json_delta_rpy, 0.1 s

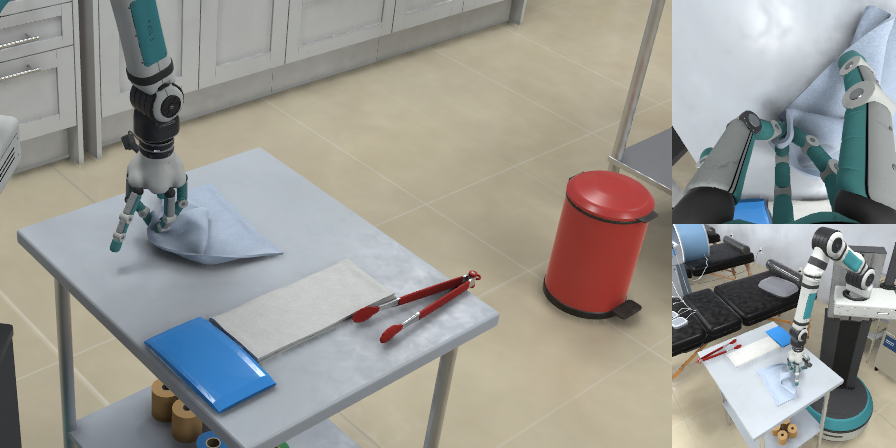R 368 -275 43, 0 0 -100, -22 -97 0, 5, tips 0 -8 141, 92 -30 144, 9 7 143, -9 8 143, -98 -32 141. Camera -1278 -594 1179, 83 0 -55, 6 -99 9

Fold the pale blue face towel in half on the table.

{"arm": {"position": {"x": -0.6, "y": -1.9, "z": 2.5}, "rotation": {"roll": 0.0, "pitch": -0.2, "yaw": 1.2}, "grip": 0.00}}
